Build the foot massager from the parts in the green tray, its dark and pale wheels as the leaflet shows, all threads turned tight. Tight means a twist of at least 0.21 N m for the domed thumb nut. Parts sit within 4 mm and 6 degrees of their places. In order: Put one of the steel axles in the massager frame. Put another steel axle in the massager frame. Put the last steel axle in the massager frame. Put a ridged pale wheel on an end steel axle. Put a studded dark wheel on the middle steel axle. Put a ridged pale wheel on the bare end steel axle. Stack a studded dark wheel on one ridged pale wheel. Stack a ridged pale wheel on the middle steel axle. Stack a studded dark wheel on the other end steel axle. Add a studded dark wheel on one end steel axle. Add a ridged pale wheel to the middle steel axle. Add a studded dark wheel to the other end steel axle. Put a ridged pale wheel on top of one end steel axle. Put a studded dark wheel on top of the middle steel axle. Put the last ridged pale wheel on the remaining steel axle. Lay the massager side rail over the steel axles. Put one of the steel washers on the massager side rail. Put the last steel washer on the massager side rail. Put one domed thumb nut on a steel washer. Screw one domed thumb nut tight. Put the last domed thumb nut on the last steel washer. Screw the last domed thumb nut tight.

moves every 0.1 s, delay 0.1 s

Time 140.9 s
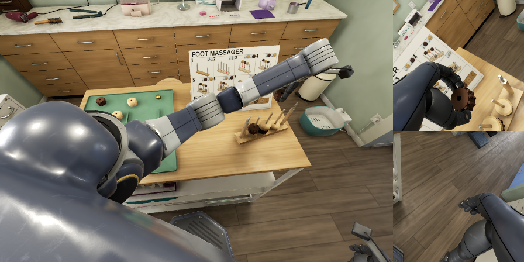C555 R602638233481598492591521536096t515488623i521606624m504606625r487607622l472604602e532628202 L585605362499600500475500403041t515483624i524426625m507426625r490457556l478458551e507583320 E533556

L506502499
hold
hold
hold
hold
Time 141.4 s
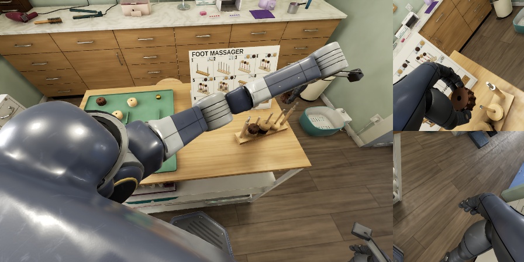C555 R602638233481598492591521536096t515488623i521606624m504606625r487607622l472604602e533628202 L590606361500600500474500403041t515483624i524426625m507426625r490457556l478458551e511581318 E533556

hold
L498499500
L497500500
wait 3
L501503496
L503508493
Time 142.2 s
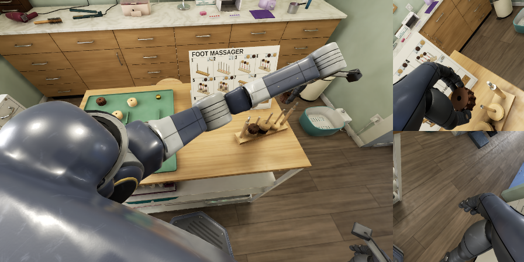C555 R602638233481598492591521536096t515488623i521606624m504606625r487607622l472604602e533628202 L589606362500600500474500403041t515483624i524426625m507426625r490457556l478458551e510582318 E533556

L504513491
L504515490e500504498
L502513493e499504499
L500509497
L499508499
